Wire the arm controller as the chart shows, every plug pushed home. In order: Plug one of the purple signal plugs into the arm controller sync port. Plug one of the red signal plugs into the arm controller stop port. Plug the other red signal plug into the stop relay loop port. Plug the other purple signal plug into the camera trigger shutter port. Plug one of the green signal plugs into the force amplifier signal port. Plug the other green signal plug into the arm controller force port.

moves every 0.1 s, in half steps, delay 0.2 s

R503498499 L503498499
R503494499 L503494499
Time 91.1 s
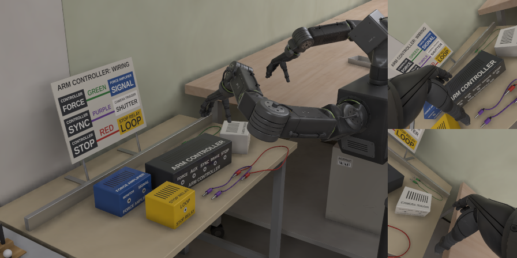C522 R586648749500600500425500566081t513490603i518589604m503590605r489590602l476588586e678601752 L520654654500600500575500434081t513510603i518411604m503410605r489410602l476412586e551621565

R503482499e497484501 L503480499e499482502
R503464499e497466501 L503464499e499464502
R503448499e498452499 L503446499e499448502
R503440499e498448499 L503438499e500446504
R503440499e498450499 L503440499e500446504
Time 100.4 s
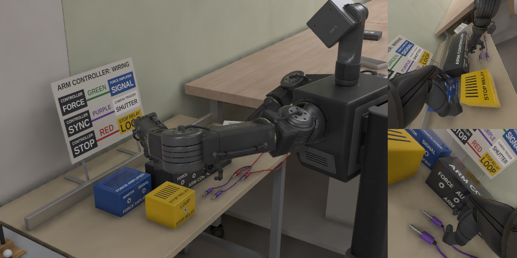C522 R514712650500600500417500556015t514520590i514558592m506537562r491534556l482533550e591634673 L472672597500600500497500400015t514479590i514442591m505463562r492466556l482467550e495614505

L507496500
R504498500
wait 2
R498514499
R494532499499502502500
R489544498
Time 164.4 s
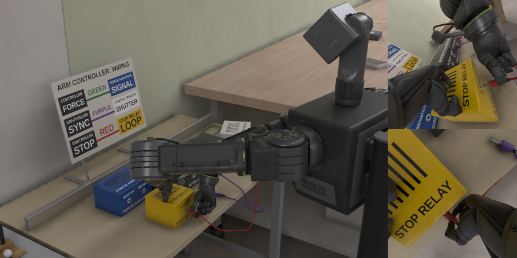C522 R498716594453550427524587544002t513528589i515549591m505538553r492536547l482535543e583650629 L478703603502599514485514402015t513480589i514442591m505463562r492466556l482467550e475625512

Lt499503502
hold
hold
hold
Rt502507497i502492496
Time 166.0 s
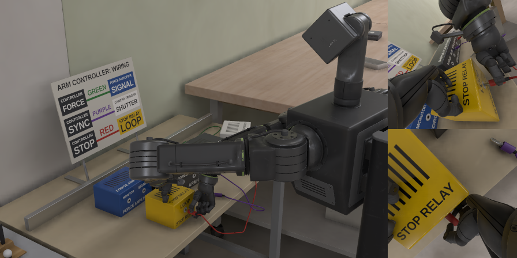C522 R497716594453550427524587544009t513524590i515553591m505538554r492535547l482535543e583650629 L477703603502599513485513402015t514479588i514442591m505463562r492466556l482467550e475625512

R523498488498502496500t500500501m500500504r500501503l500500502
Rr500500503l500500502
Rr500500503
hold
Rt500505500i500496501r500499502l500500501
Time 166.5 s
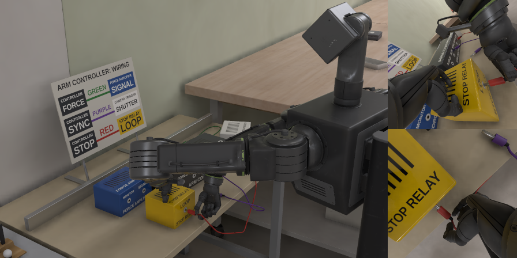C522 R502715592453550427527586542009t514524591i515555591m505536562r492535553l482533548e585649632 L478703603502599513485513402015t514480588i514442591m505463562r492466556l482467550e475625512

hold
Ri500495500
Ri501495500
hold
Rt500502500i500498500
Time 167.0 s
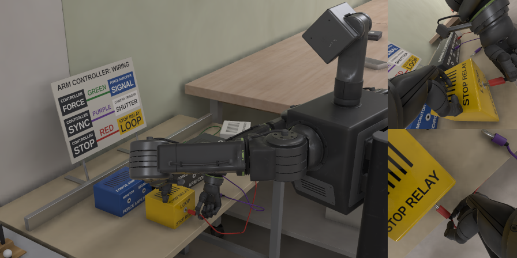C522 R502715592454550427527586542003t514528591i515550592m505536562r492533556l482533550e585649632 L478703603502599513485513402015t514480588i514442591m505463562r492466556l482467550e475625512

Rt501500499i500498499 Lt498500501
Rt501505497i501494497m500500499r500501499l501500499
Rt502510494i502489494m500500497r500500497l501500498
Rt503517490i504484489
R497500501t503520488i503482487m500500497l500500498
R496500502m500500497r500500498l500500498
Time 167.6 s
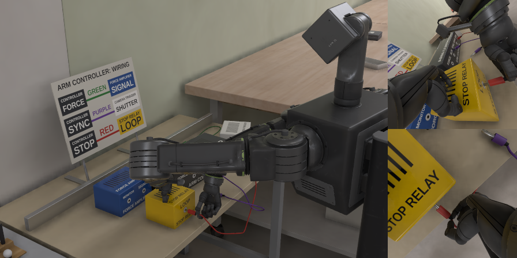C522 R502715592454550427527586542000t514530590i516546591m506536561r492534555l482533549e585649632 L478703603502599513485513402014t514479588i514442591m505463562r492466556l482467550e475625512

R492500505i504483488r500500498
R490500508m500500497r500500498l501501498
R487498511r500500498
R484498511t504518488i504482487m500500497r500500498l500500498 Lt499501502
R483498513r500500498l500500498
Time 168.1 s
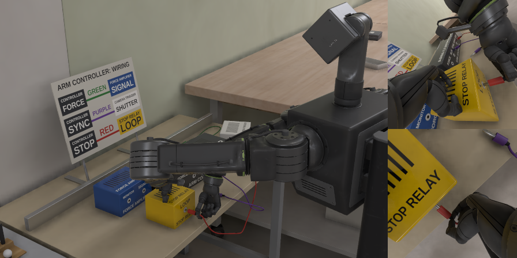C522 R501716592454550427527586542000t513532589i516544591m506536557r492533551l482533546e584649631 L478703603502599513485513402014t514479588i514442591m505463562r492466556l482467550e475625512

R480500514m500501498 L500512500
R479500515
R479498515t506518488m500501499r499501499l500501499 Lt501501501
R481498516
R481498516
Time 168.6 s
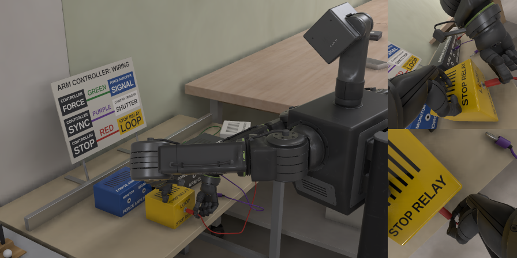C522 R499716593454550427527586542000t512532589i516544591m506537553r492533549l482534544e583649630 L478703603502599513485514402014t513479588i514442591m505463562r492466556l482467550e475625512

R484498516 Lt500501502
Ri504482486r500501499l500501500
R492498509 Lt502502502
R497498505 Lt503503502
R502498504
